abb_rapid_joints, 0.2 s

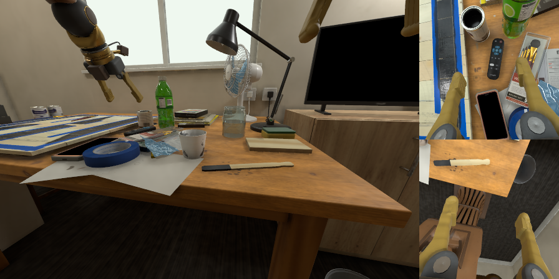R joints 168 -5 16 100 1 -66 16, 411 -127 228, 0 0 -100, 0 -100 0, 100. L joints 146 15 -8 89 -5 -19 -6, 610 395 142, 57 8 -82, 13 -99 -1, 88. Torso joints 210. Camera 177 17 149, 94 18 -30, 19 -98 0
T_ROB_R: MoveAbsJ [167.5,-4.7,15.6,100.2,0.9,-65.6,15.9], vmax, fine, tool0;
T_ROB_R: g_MoveTo 100.0;
T_ROB_L: MoveAbsJ [145.9,14.9,-8.5,89.2,-5.3,-19.1,-6.3], vmax, fine, tool0;
T_ROB_L: g_MoveTo 88.2;
Set_torso [210.4];

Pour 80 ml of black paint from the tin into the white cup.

T_ROB_R: MoveAbsJ [167.5,-4.7,15.6,100.1,0.9,-65.7,15.9], vmax, fine, tool0;
T_ROB_L: MoveAbsJ [139.0,17.2,-6.5,84.1,-5.0,-7.4,-6.4], vmax, fine, tool0;
T_ROB_L: g_MoveTo 84.2;
